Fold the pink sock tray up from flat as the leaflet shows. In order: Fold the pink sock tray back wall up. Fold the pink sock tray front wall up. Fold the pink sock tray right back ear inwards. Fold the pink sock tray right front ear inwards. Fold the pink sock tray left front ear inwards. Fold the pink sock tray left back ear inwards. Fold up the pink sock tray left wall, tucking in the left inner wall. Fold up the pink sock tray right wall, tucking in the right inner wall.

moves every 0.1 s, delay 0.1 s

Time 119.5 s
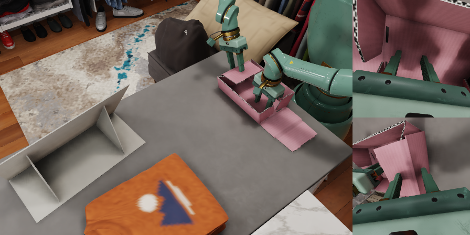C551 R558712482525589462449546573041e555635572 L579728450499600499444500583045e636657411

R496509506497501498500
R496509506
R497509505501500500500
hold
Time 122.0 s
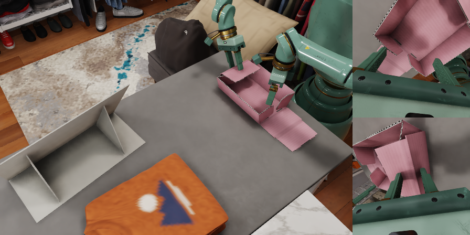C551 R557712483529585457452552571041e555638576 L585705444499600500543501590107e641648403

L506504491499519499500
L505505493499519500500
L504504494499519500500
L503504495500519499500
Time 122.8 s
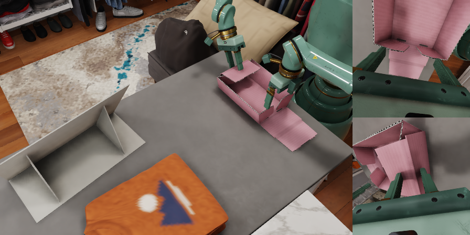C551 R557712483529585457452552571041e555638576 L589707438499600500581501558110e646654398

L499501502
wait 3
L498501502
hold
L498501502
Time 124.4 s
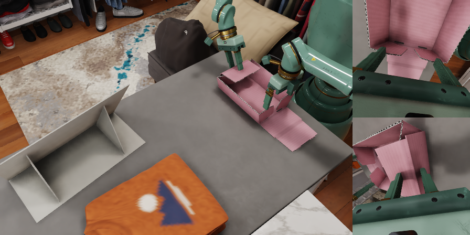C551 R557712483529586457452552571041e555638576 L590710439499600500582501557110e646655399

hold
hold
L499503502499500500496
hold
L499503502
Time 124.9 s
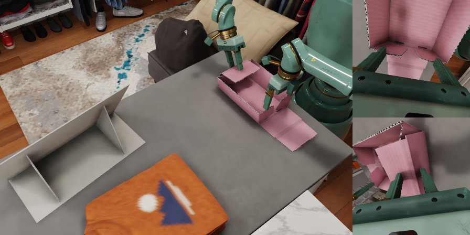C551 R557712483529586457452552571041e555638576 L590710439500600500582500557106e646656399

hold
L499503501500499500495
hold
L499504501500500500495
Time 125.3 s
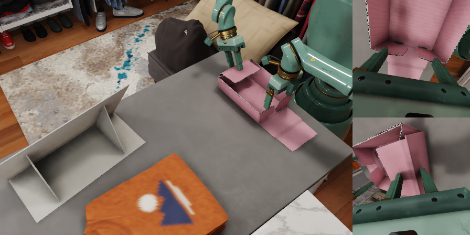C551 R557712483528586457452552571041e555638576 L590710440500600500582500558101e645656399

hold
L499504501500500500495
L499505501
L499505501500500500496e510511493
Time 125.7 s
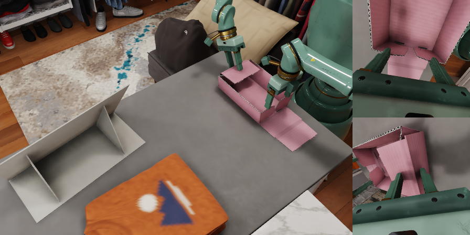C551 R557713483528586457452551571040e555638576 L589710439500600500582500558090e646656399

hold
L500505501500500500496
hold
L500505502500500499496
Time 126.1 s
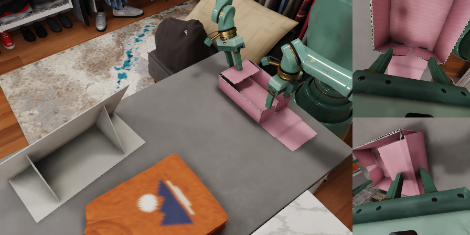C551 R557713483528586458452551571039e555638576 L589711439499600500582501558081e646657399

L500506502
L500506501500500500496
hold
L500506501
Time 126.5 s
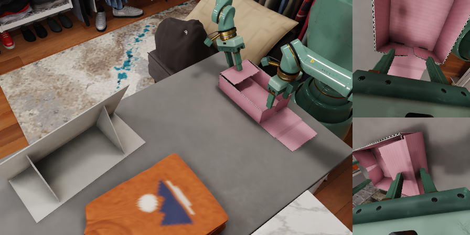C551 R557713483528586458452551571039e555638576 L589711439500600500582501558072e646657399

hold
hold
hold
hold
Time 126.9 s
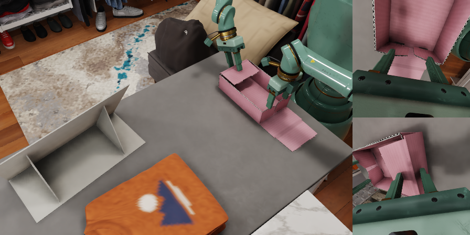C551 R557713484528586458451550571039e555638575 L589711439499600500582501558071e646658399

R500505501504499503500
R500507501508498505500
R500508501510498506500
R499508502510499506500
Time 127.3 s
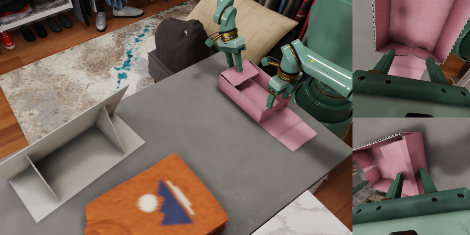C551 R557714483525589463449545573039e554637573 L589711439499600500582501558071e646658399

R499510502509500506500
R500511501509500506496e496494466
R499510502509500506500
R499509504508500506492e497498469
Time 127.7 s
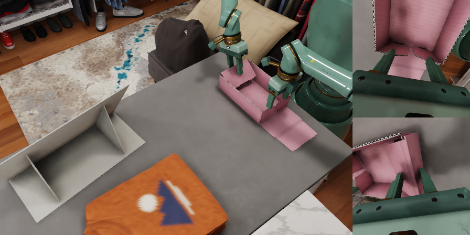C551 R557717483518595474445531578036e554633565 L589711439499600500582501558071e646658399

R498510504508500506500
R499511503507500505497e498501472
R498511503506500504500
R498511504506500504495
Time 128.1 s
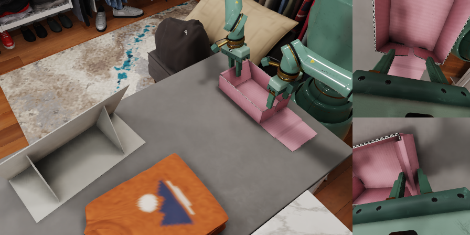C551 R557719484510598485443518580027e553632560 L589711439499600500582501558071e646658399

R498511504506500504500
R498510503505500504496e499503474 L500505501
R497509504505500504497
R497511504505501503496
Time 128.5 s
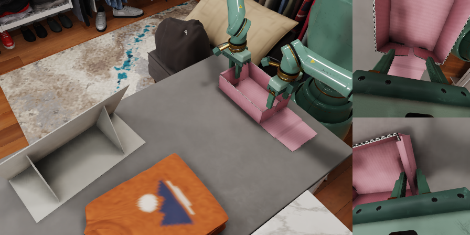C551 R557721484505600493442509581023e553632555 L589711439499600500582501558071e646658399

hold
R497509505
hold
hold
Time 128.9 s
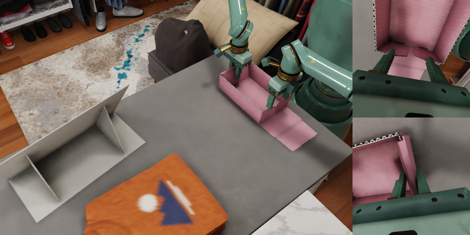C551 R556722484502600496442504581023e553632553 L589711439499600500582501558072e646658399

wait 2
R497512505502500501500
R497514505503500502500e500508479
R497516506504500502500
R497517506504501502490e499512479
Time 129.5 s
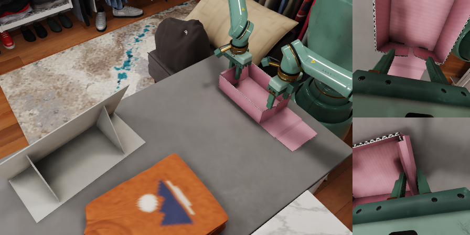C551 R556722484501600497442503581024e553632552 L589711439499600500582501558072e646658399

R497518507
R496517508503500501500
hold
R495517509504500501500
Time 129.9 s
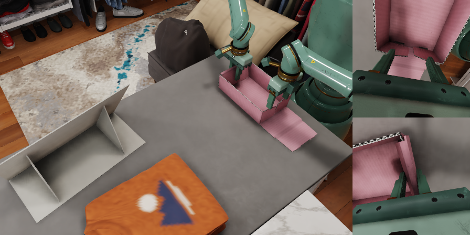C551 R556723484500600498442501581024e552634552 L589711439499600500582501558072e646658399

R494516510
hold
R493516510
hold
R494516510
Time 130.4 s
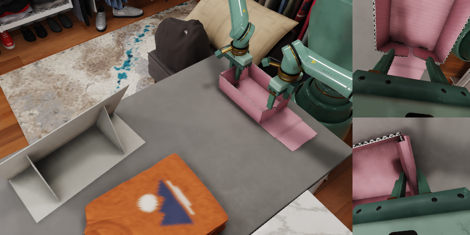C551 R556723484500600499442501581024e552634552 L590711439499600500581501558072e646658399

hold
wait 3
R495513510503501501500
R495511509502501501500
R495509509501501500500
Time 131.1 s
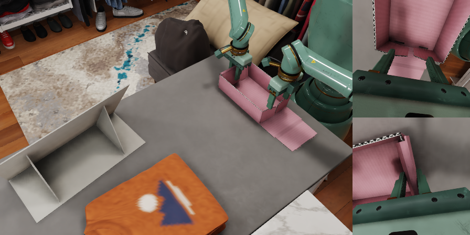C551 R556723484500600499442501581024e552634552 L590711439499600500582501558072e646658399

R496507507500501499500
R497505506499501499500
R498504505499500498490
R499504505499500499490
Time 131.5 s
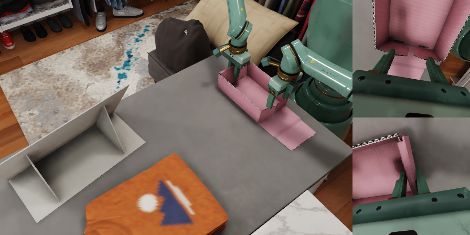C551 R555723485501600496442504582021e552635555 L589711439499600500582501558072e646658399

R499503505500500499490
R499504504501500500491
R499504503501500500491
R499504503501500500492
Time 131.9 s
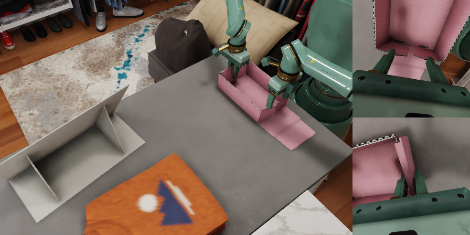C551 R555723486503600495442506581016e552635556 L589711439499600500582501558072e646658399

R499504503501500500492
hold
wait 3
R500504501501500501515
R501504500502500501509
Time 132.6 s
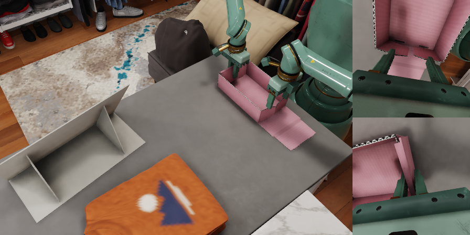C551 R555723486503600495442505581016e552635556 L589711439499600500582501558072e646658399

R501504500503500501500
R500504501502500502500
R499507502502500502500
R500509502502500501500
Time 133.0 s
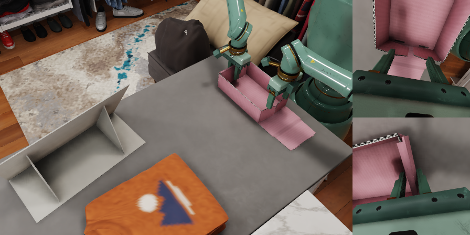C551 R556724485501600498442502582025e552635554 L589711439499600500582501558072e646658399

R499510501502500501500
R499509501502500502500
R499507501
R500504502500500500494
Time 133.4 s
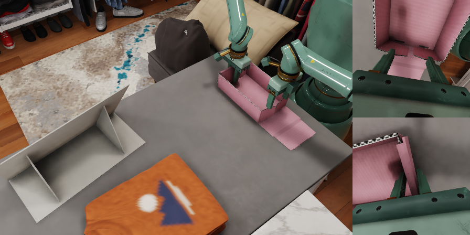C551 R555727485499600501442499581025e552636551 L589711439499600500582501558072e646658399

R499503503
R499502504500500500494
R499502505
R499502505500500500491
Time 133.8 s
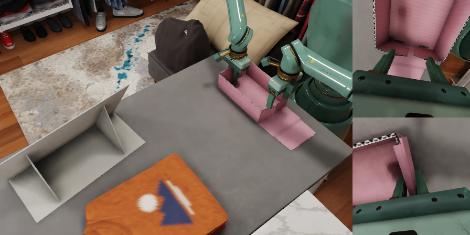C551 R555728485499600501442499582018e552636551 L589711439499600500582501558072e646658399

R498502505
R498502504500500500495
R498502504500500500495
R498501503499500499495
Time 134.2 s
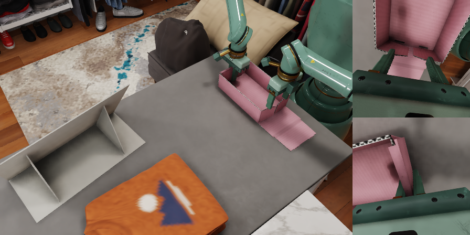C551 R555728486499600501442499582009e552637552 L589711439499600500582501558072e646658399

hold
R499501503
hold
hold
hold
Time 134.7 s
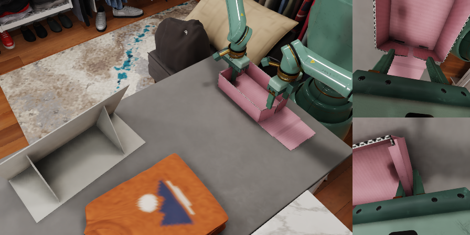C551 R555728487499600501442499582009e552637552 L589711439499600500582501558072e646658399

L501498502
L501491502
L501484502
L502482500500501501500
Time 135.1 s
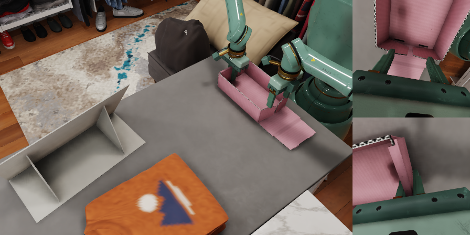C551 R555728487500600500442500582009e552637553 L589709439499600500582501558072e646656399

R502501498 L508489491501506504500
R505500494 L514496480501511508503
R508501490 L520499470502513511500
R509501488 L523498467502514512490
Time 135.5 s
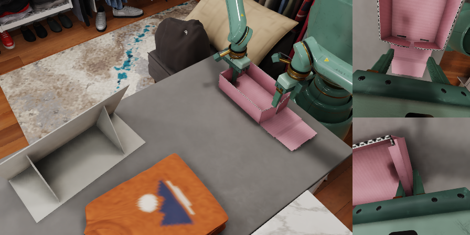C551 R556728485500600500442500582009e552637552 L594705433491600502587507549075e652655393

R511501487 L525497467502514511500
R511501486 L526496467501514511481
R512501483 L527497465501514511500
R513501481 L528498463502514511469
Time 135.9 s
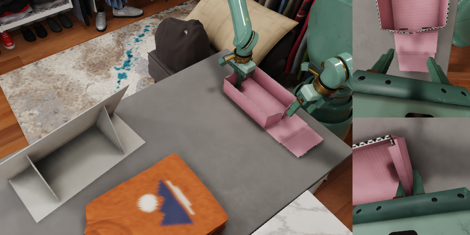C551 R560728478500600500443500582009e552637546 L604703418475597508593521531075e674661382

R514502481 L528501462502513511500
R515503481 L527503463502513511487
R517503481 L526505464502514511500
R517503482 L525506466502514511488
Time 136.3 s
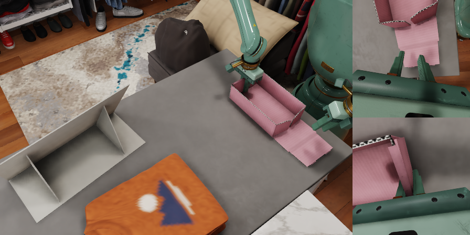C551 R566728469499600500443499582009e554638537 L616704402462591517592536514031e701664379

R515503483 L525508468502514511500
R514502483e512502465 L524510470501514512490
R514502483 L521511472501514512500
R513501484 L518511474501514512492
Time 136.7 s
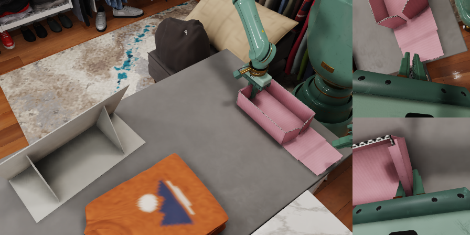C551 R572728461499600500443499582009e556639528 L626707387452583528586551497008e721662381

R511500486 L516512478502514511500
R509500489 L515513481502515511500
R507501491 L514513484501515512500
R507502493 L512515486501514512500
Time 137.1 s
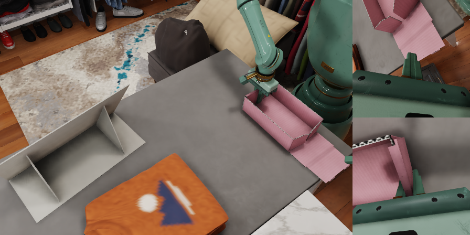C551 R576728455500600501442499582009e559639521 L633712377446574541575564482000e728661383

R504502496501500501500 L510516488501514511500
L508518491501514511500
R500502502502500501500 L505517493501514512500e477533502
R500503503502500501500 L504517496502514512500
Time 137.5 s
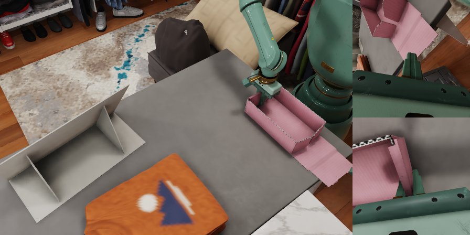C551 R578728453499600501443498582009e560639518 L637719371444563553558576470000e727666384

R500503503502500501500 L503516498502514511500e467536504
L503514499501514511500
L502513502502514511500e458530505
L501510503502513510500
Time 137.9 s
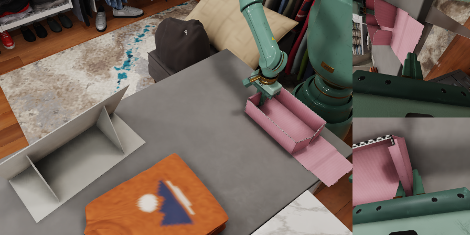C551 R578728453498600502443498582009e560639517 L638726369447552566537585463000e718678386

L500508505501508506500
hold
L501500503499501500500
L501499503
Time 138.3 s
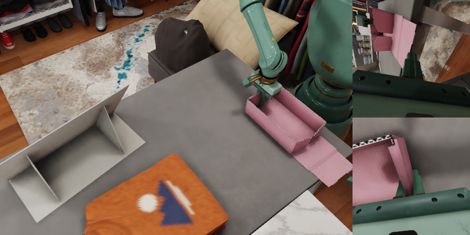C551 R578728453498600502443497582009e561639517 L638728369450547572527588461000e711683387

hold
L501501504500499500500
L501507505501499501500e480511504
L500514508503500502500
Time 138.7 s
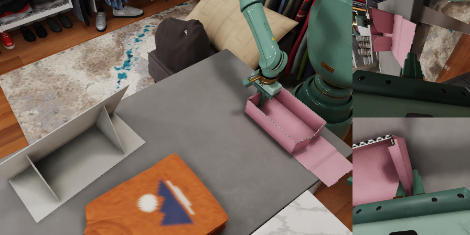C551 R578728453498600502443497582009e561639517 L638729369450547572526588461000e710683387

L496516513503500502500e474517508
L493511515502500502500
L492507517e481514508
L492502515
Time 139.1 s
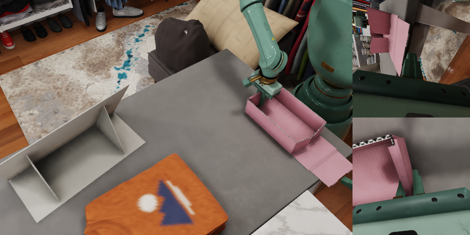C551 R578728453498600502443497582009e561639517 L635734372448542574524591465000e707690391

L495496511e487507503
L498488505
L500485504501500500500e489500499
L501483504502500501500
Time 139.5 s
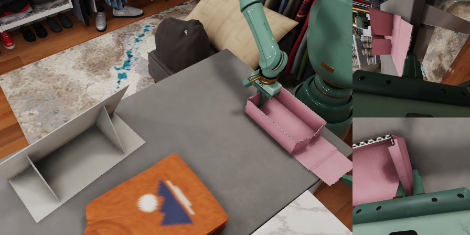C551 R578728453498600502443497582009e561639517 L633732375448542574524591465000e707694393

L500483505503500502500e488500500
L499482505503500503500
L498484507504500503500
L497484507504500502500
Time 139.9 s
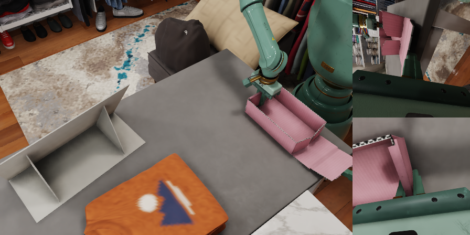C551 R578728453498600502443497582009e561639517 L633725376447538576521593468000e707695394

L497485507504500502500
L497487508505500503500
L496488510506500504500
L495489511507500505500
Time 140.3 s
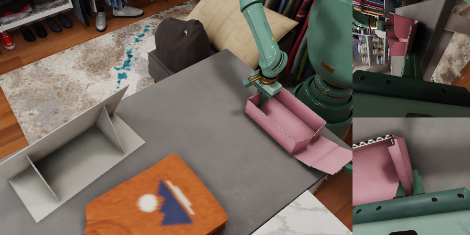C551 R578728453498600502443497582009e561639517 L632720378446532578518595473000e707695394

L492489514
L491490515
L490490517
L490491517
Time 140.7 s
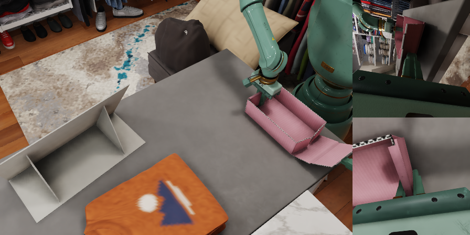C551 R578728453498600502443497582009e561639517 L628714382445525580514597479000e707696395

L494495513
hold
hold
L500500503
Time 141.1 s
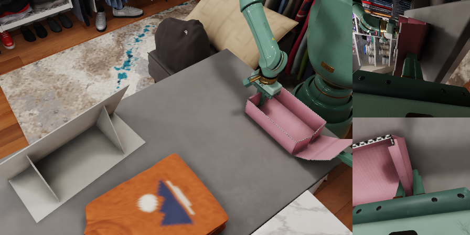C551 R578728453498600502443497582009e561639517 L626713385445525580514597479000e708697396

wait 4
L501500503
hold
hold
hold
L495500508499500500500
L490501512498500499500
L490502514
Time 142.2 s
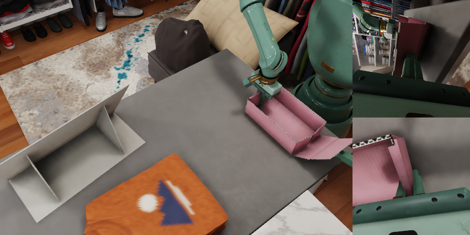C551 R578728453498600502443497582009e561639517 L625712387445525579514597479000e708698397

L492503513498500498500
L494505512497500498500
L495507511496500498500
L495509511496500497500
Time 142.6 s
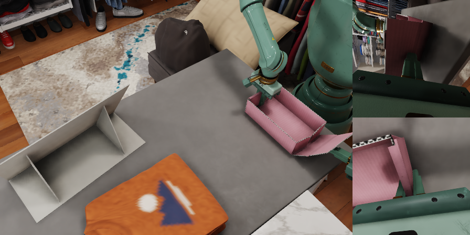C551 R578728453498600502443497582009e561639517 L622713390445529579516596476000e706699398

L494509511496500497500
L494509512496500497500
L494509513496500497500
L494509513496500497500
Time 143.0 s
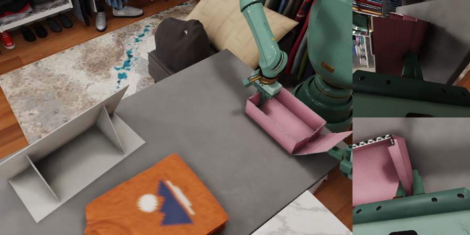C551 R578728453498600502443497582009e561639517 L620717394446536576520593470000e706701400

L492505512496500497500
L493502511496500497500
L494500511496500497500
L495500510495500497500
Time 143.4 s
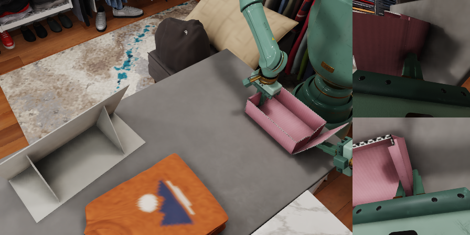C551 R578728453498600502443497582009e561639517 L617719398448542574524591465000e705702401

L495500508496500497500
L497500505
L499500503499500499500
hold
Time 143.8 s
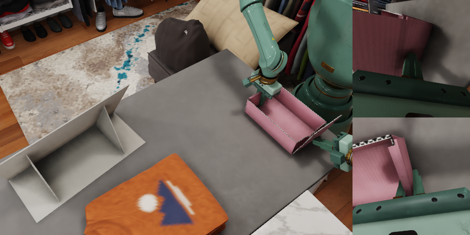C551 R578728453498600502443497582009e561639517 L615718400449547572526588461000e704702400

hold
L500499504502500501514
L500498506503500502511
L500497507503500503500
